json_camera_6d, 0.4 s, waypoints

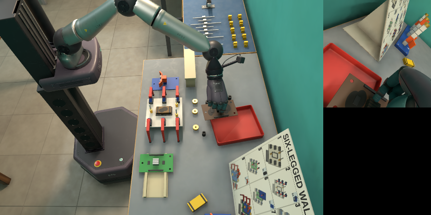R 236 0 1039, 11 57 81, 11 81 -58, 10, tips 15 28 124, 16 62 125, 7 45 62, -10 43 56, -22 42 51. Base. Camera 972, -12 -57 -81
{"arm": {"position": [0.236, 0.000, 1.039], "rotation": [0.988, -0.149, -0.026, 0.107, 0.805, -0.583], "gripper": 0.010, "thumb": [0.015, 0.028, 0.124], "index": [0.016, 0.062, 0.125], "middle": [0.007, 0.045, 0.062], "ring": [-0.010, 0.043, 0.056], "little": [-0.022, 0.042, 0.051]}, "base": [0.000, 0.000, 0.000]}

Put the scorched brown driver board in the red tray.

{"arm": {"position": [0.310, 0.024, 1.064], "rotation": [0.983, -0.185, -0.007, 0.146, 0.798, -0.585], "gripper": 0.000, "thumb": [0.017, 0.042, 0.121], "index": [0.017, 0.050, 0.121], "middle": [0.007, 0.045, 0.062], "ring": [-0.010, 0.044, 0.055], "little": [-0.022, 0.042, 0.051]}, "base": [0.000, 0.000, 0.000]}
